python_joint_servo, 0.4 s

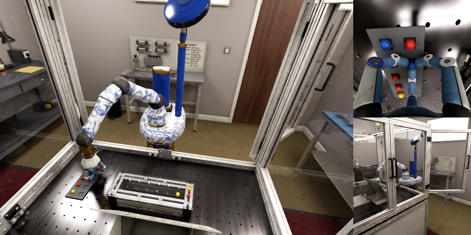R joints 33 49 5 85 -5 47 -79, 526 -267 862, 0 0 -100, 61 79 0, 15, tips 0 -16 133, 14 8 133, -13 7 133. Torso joints 554. Base. Camera 1169 209 1682, -85 -5 -52, -9 100 5
arm.servo_j([0.580, 0.853, 0.088, 1.477, -0.088, 0.816, -1.374])
arm.gripper.move(0.015)
arm.move_thumb(0.000, -0.016, 0.133)
arm.move_index(0.014, 0.008, 0.133)
arm.move_middle(-0.013, 0.007, 0.133)
torso.move(0.554)
base.move(0.000, 0.000, 0.000)

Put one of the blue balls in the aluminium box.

arm.gripper.move(0.000)
arm.move_thumb(0.000, -0.011, 0.130)
arm.move_index(0.007, 0.004, 0.128)
arm.move_middle(-0.006, 0.003, 0.127)
